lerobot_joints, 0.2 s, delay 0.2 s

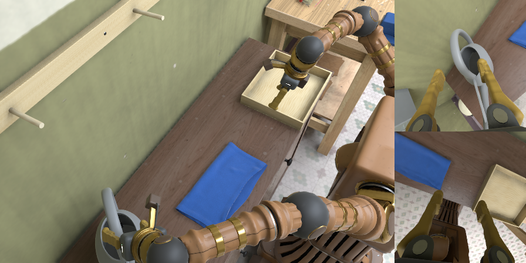R joints 128 12 89 90 115 93 -109, 414 12 258, 21 3 -98, 12 -99 -1, 70. L joints 147 33 -48 37 -132 80 81, 513 634 331, 67 -16 -72, -55 -76 -34, 70. Torso joints 246. Camera 237 814 1106, 30 -51 -80, -85 -53 2
{"right_j1.pos": 128.3, "right_j2.pos": 12.4, "right_j3.pos": 89.3, "right_j4.pos": 89.8, "right_j5.pos": 115.0, "right_j6.pos": 92.8, "right_j7.pos": -108.5, "right_grip.pos": 70, "left_j1.pos": 146.7, "left_j2.pos": 32.8, "left_j3.pos": -47.8, "left_j4.pos": 37.4, "left_j5.pos": -132.4, "left_j6.pos": 80.2, "left_j7.pos": 81.0, "left_grip.pos": 70, "t1.pos": 246.0}

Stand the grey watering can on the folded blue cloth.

{"right_j1.pos": 128.3, "right_j2.pos": 12.3, "right_j3.pos": 89.3, "right_j4.pos": 89.7, "right_j5.pos": 115.0, "right_j6.pos": 92.8, "right_j7.pos": -108.6, "right_grip.pos": 70, "left_j1.pos": 143.7, "left_j2.pos": 33.0, "left_j3.pos": -46.4, "left_j4.pos": 36.6, "left_j5.pos": -131.3, "left_j6.pos": 78.7, "left_j7.pos": 81.2, "left_grip.pos": 58, "t1.pos": 246.0}
